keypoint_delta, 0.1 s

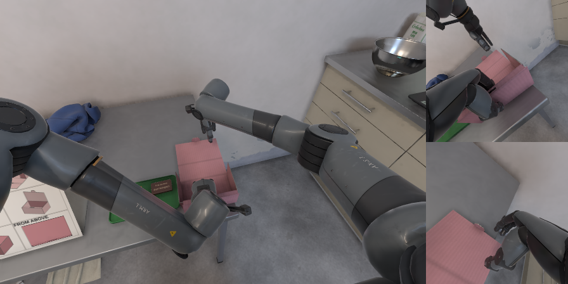R -19 570 581, 6 96 -28, -21 29 93, 62, tips 16 7 123, 27 86 125, 6 86 125, -16 86 121. L -14 593 299, -1 100 4, 18 4 -98, 6, tips 17 -35 122, 24 -58 124, 6 -57 122, -13 -57 120. Base. Camera 1424, 0 73 69, 100 0 0

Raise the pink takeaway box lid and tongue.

R499501500498501504500498495t500500500i500500500m500500500r500500500 L504504484492500530494496517t505470486i498521491m500510495r500503499 B500500500
